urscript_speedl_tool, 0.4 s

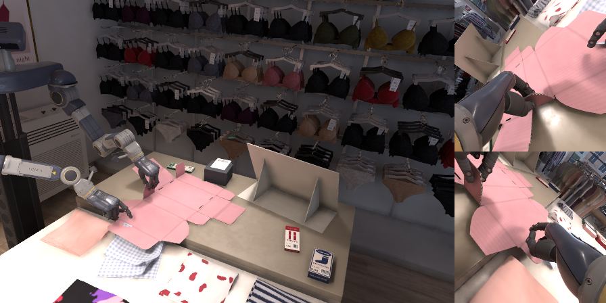R -392 792 1041, 12 99 9, 99 -11 -13, 0, tips 33 78 95, 29 110 121, 6 40 64, -9 37 59, -22 38 55. L -292 754 1227, 6 99 10, -91 1 41, 0, tips 15 -39 124, 24 -50 125, 5 -52 125, -10 -42 56, -22 -42 51. Base. Camera 820, 3 41 91, 100 -7 0

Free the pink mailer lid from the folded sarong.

speedl(in_tool([-0.002, -0.003, 0.001, 0.00, 0.00, 0.00]), a=5) # right
rq_move(255) # right
set_thumb([0.000, 0.000, 0.000]) # right
set_index([0.000, 0.000, 0.000]) # right
set_middle([0.000, 0.000, 0.000]) # right
set_ring([0.000, 0.000, 0.000]) # right
set_little([0.000, 0.000, 0.000]) # right
speedl(in_tool([0.001, 0.000, 0.000, 0.00, 0.00, 0.00]), a=5) # left
rq_move(255) # left
set_thumb([0.000, 0.000, 0.000]) # left
set_index([0.000, 0.000, 0.000]) # left
set_middle([0.000, 0.000, 0.000]) # left
set_ring([0.000, 0.000, 0.000]) # left
set_little([0.000, 0.000, 0.000]) # left
set_base([0.000, 0.000, 0.000])
